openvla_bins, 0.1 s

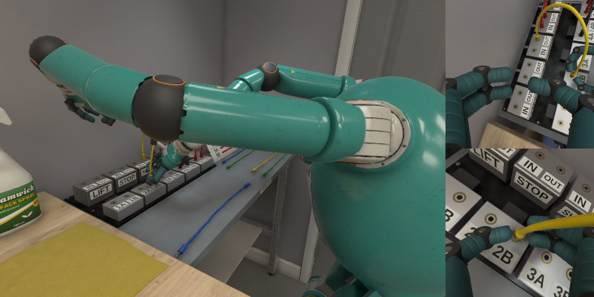R -233 88 782, -73 60 33, -7 -55 83, 17, tips 0 -17 130, 12 16 130, -12 17 131. L -340 -80 692, -5 42 91, 93 35 -11, 16, tips 0 17 130, 12 -16 131, -12 -16 131. Base. Camera 1262, 3 -94 -33

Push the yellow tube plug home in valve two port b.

128 128 128 129 127 127 14 128 128 128 128 127 128 128 127 128 128 128 128 128 128 128 33 128 128 128 128 128 128 128 128 128 128 128 128
